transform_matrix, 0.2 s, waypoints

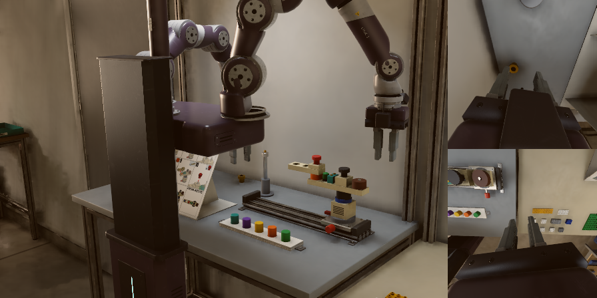R 251 -490 282, 0 0 -100, 22 -98 0, 25. L 478 222 104, -1 0 -100, -97 23 1, 53. Base. Camera -913 -1080 623, 69 69 -24, 70 -71 -3
right matrix: 0.976 0.218 0.003 0.251 0.218 -0.976 0.000 -0.490 0.003 0.001 -1.000 0.282; gripper: 0.025
left matrix: -0.232 -0.973 -0.009 0.478 -0.973 0.232 -0.002 0.222 0.004 0.009 -1.000 0.104; gripper: 0.053
base: 0.000 0.000 0.000

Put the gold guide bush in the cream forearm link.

right matrix: 0.974 0.226 -0.001 0.250 0.226 -0.974 0.001 -0.491 -0.001 -0.001 -1.000 0.282
left matrix: -0.213 -0.977 -0.001 0.499 -0.977 0.213 0.007 0.244 -0.007 0.002 -1.000 0.081
